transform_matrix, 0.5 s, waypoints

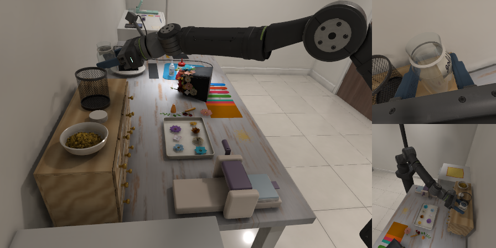R 545 781 294, 19 90 -38, 98 -17 10, 53. Camera -201 647 579, 81 -15 -57, -13 -99 8
matrix: -0.031 0.981 0.193 0.545 0.392 -0.166 0.905 0.781 0.919 0.104 -0.380 0.294; gripper: 0.053

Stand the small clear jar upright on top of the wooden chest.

matrix: 0.054 0.984 0.167 0.557 0.306 -0.176 0.936 0.805 0.951 0.000 -0.310 0.239; gripper: 0.043
